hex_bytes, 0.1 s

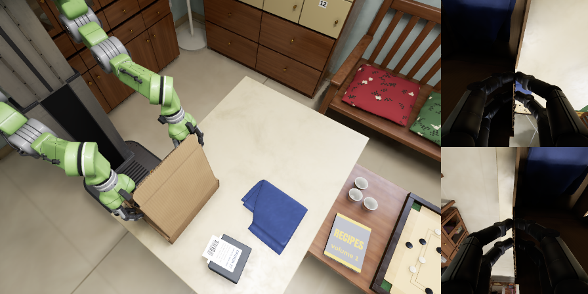R -268 749 229, 26 95 -19, 52 3 85, 0, tips 18 -8 146, 18 6 146, -18 7 146, -18 -7 146. L -109 748 440, 26 95 -19, 51 3 86, 0, tips 18 6 146, 18 -8 146, -18 -8 146, -18 6 146. Base. Camera 995, -2 86 51, 100 2 0

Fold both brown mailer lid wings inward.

8158148058027DB895FF480080080080080080080080080080080080081880480A7FF7CD804FFF800800800800800800800800800800800800800800800
